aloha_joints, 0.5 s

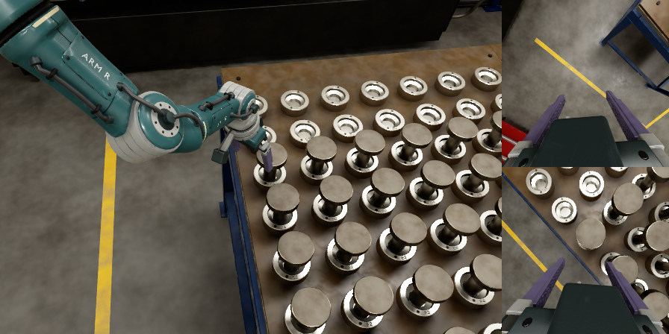R joints 9 37 -24 68 40 -52 7, 330 -336 163, 26 0 -96, -3 -100 -1, 80. L joints 47 38 -46 66 55 -88 15, 397 295 307, 0 0 -100, 0 -100 0, 80. Torso joints 939. Camera -147 -652 895, 49 33 -80, 58 -81 3
[0.826, 0.670, -0.807, 1.152, 0.964, -1.541, 0.268, 1.00, 0.149, 0.650, -0.418, 1.192, 0.691, -0.903, 0.129, 1.00, 0.939]

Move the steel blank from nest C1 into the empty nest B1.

[0.827, 0.669, -0.806, 1.150, 0.965, -1.542, 0.266, 1.00, 0.258, 0.555, -0.434, 0.901, 0.724, -0.701, -0.027, 1.00, 0.939]
